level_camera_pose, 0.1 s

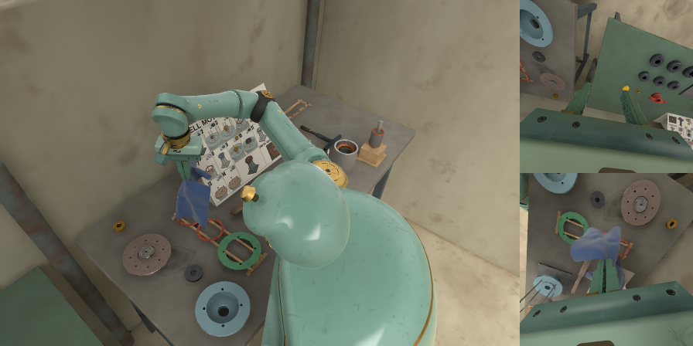R -211 659 661, 0 100 0, -100 0 5, 2. L -267 649 142, -28 94 21, -58 0 -81, 55. Base. Camera 952, -1 70 71, 100 1 0
R447665415500600500400500505002 L433662285472594521442500419055 B500500500

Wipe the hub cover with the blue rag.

R447665415500600500400500505000
